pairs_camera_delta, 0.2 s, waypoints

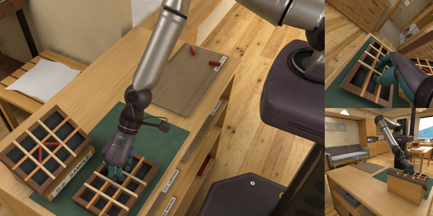R -114 188 891, -2 71 70, -51 60 -62, 19, tips 15 30 125, 24 63 126, 6 64 126, -10 40 66, -22 39 59. Base. Camera 810, 0 -69 -73

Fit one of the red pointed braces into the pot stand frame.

position x=+0 y=-5 z=-6 thumb thumb_x=+0 thumb_y=+0 thumb_z=+0 index index_x=+0 index_y=-1 index_z=+0 middle middle_x=+0 middle_y=+0 middle_z=+0 ring ring_x=+0 ring_y=+0 ring_z=+0 little little_x=+0 little_y=+1 little_z=+0 | base forward=+0 left=+0 turn_left=+0.0
